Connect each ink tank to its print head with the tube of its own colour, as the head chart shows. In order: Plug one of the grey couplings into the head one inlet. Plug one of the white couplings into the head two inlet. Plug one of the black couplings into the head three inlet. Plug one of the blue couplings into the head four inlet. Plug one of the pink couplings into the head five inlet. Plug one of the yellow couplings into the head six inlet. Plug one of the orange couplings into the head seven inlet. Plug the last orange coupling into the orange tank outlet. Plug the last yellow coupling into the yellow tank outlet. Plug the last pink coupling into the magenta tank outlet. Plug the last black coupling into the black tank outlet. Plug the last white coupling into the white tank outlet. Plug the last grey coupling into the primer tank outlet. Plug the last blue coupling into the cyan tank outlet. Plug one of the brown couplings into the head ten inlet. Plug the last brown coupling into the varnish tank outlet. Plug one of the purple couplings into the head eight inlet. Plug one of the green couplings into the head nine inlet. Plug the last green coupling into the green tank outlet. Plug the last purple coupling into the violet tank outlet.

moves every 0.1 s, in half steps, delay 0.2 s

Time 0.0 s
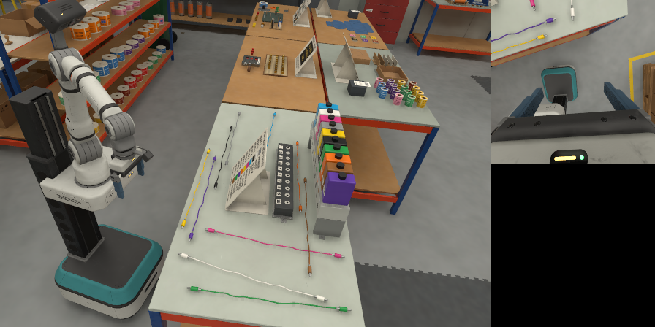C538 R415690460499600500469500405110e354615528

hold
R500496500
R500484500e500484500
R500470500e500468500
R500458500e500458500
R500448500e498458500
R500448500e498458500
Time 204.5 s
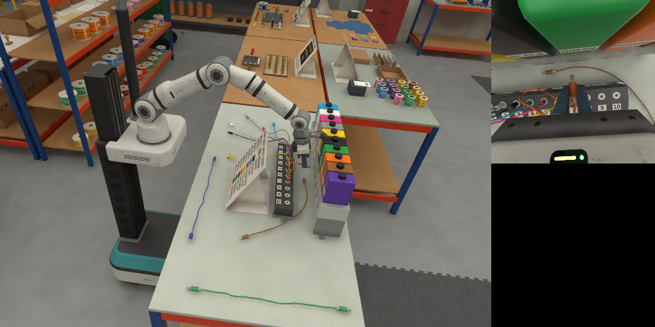C538 R580721531524597497488500401013e483628559

R500524456498500482500
R504528474498500478500
R508530484498500476500
R508526490498500478500
R506520492498500482500
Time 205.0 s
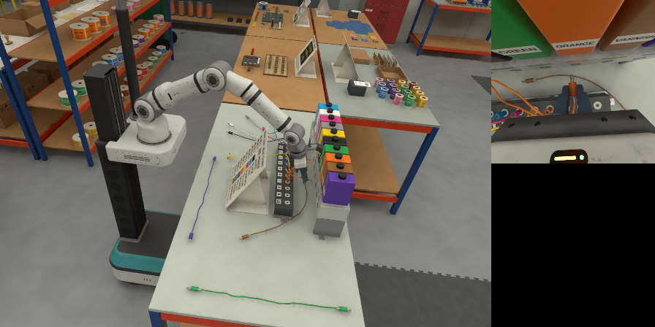C538 R580727519539592495487500401013e481628553

R504512496498500488500
R504506498
R502502500500500498500
hold
hold
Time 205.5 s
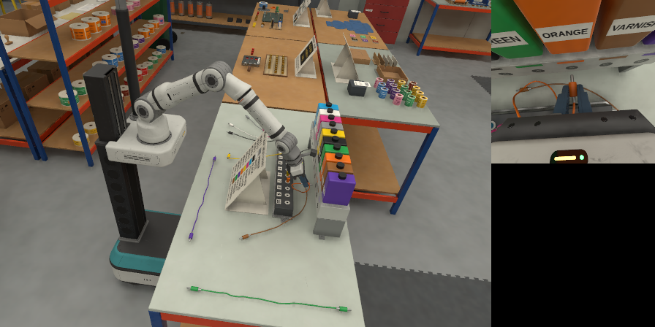C538 R581731517549587493487500401013e481629552

hold
R502498500
R506496498
R508496498
R510498498
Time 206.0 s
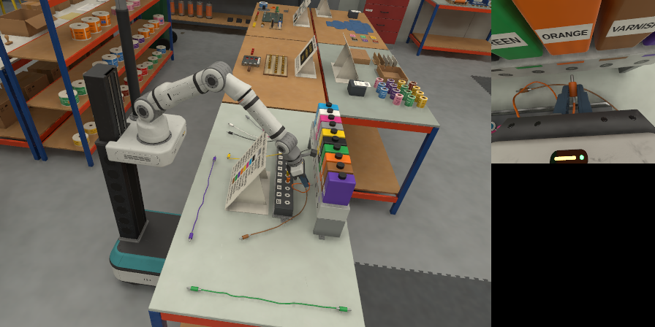C538 R582731517549587494487500401013e481629552

R508498500
R506496500
R506498500
R506498500
R506498500
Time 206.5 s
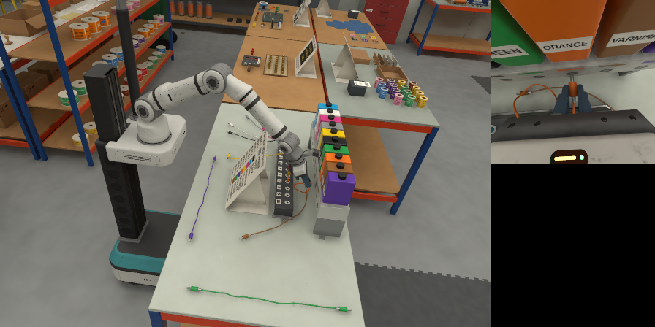C538 R584731516549587494487500401013e482630552

R506498498
R506498500
R506500500
R508500500
R508500500
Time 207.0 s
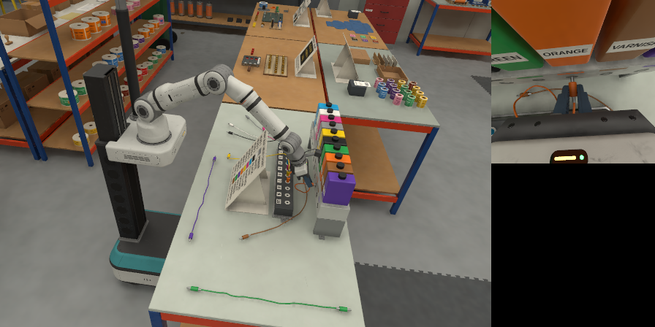C538 R585731516549587494487500401013e483631552

R510500500
R508498500
R510498500500500498500
hold
R512498500
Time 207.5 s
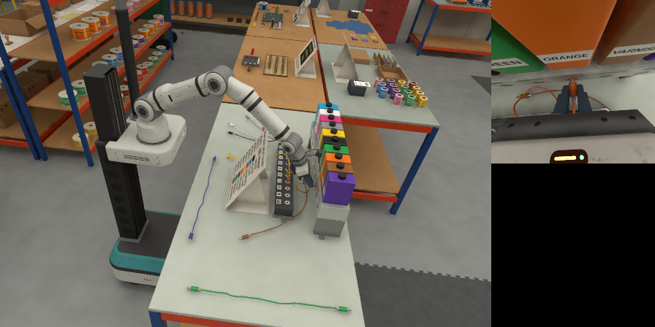C538 R586731516549587494487500401013e484632551

R514498500
R516498500
R516500500
hold
hold
